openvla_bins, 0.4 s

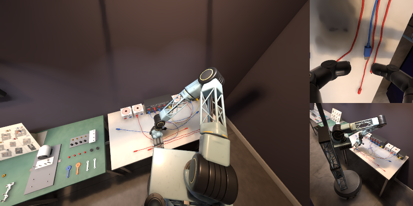R -5 356 1026, -14 78 61, 38 61 -69, 36, tips 0 -31 158, 30 125 157, 0 28 160, -30 125 157. Base. Head 6 53. Camera 1992, 0 -61 -80

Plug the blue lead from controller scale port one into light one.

139 154 138 149 98 112 60 128 128 128 128 128 128 128 128 128 128 128 128 128 128 128 128 128
